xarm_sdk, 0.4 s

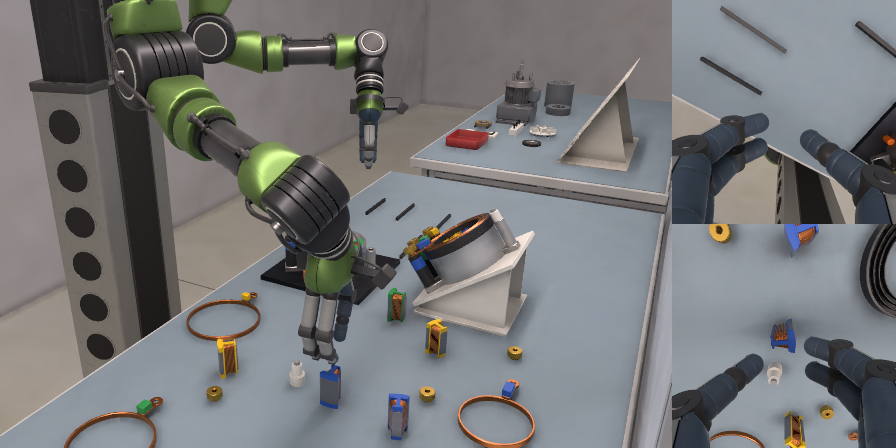R 445 -400 899, 0 0 -100, -17 -99 0, 33, tips 0 -26 146, 12 25 147, -12 25 147. L 362 258 951, 0 0 -100, 22 -98 0, 26, tips 0 22 146, 12 -21 147, -12 -21 147. Base. Camera 623 -1099 1365, -22 90 -38, 97 24 0
right.set_servo_cartesian([445.0, -399.9, 898.8, -179.8, 0.0, -9.5])
right.set_gripper_position(225)
right.move_thumb(0.0, -25.8, 145.6)
right.move_index(11.5, 24.8, 146.7)
right.move_middle(-11.5, 24.7, 146.7)
left.set_servo_cartesian([362.0, 258.2, 951.4, 179.9, 0.0, 12.6])
left.set_gripper_position(174)
left.move_thumb(0.0, 22.1, 145.5)
left.move_index(11.5, -20.8, 146.7)
left.move_middle(-11.5, -20.6, 146.6)
base.move(0.0, 0.0, 0.0)

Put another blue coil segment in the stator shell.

right.set_servo_cartesian([444.4, -398.8, 862.8, -180.2, 0.2, -10.5])
right.set_gripper_position(224)
right.move_thumb(0.0, -25.4, 145.7)
right.move_index(11.5, 24.4, 146.9)
right.move_middle(-11.5, 25.0, 146.7)
left.set_servo_cartesian([362.4, 257.8, 951.4, 179.8, 0.1, 12.6])
left.set_gripper_position(173)
left.move_index(11.5, -20.9, 147.1)
left.move_middle(-11.5, -20.7, 147.2)
base.move(0.1, 0.1, 0.0)
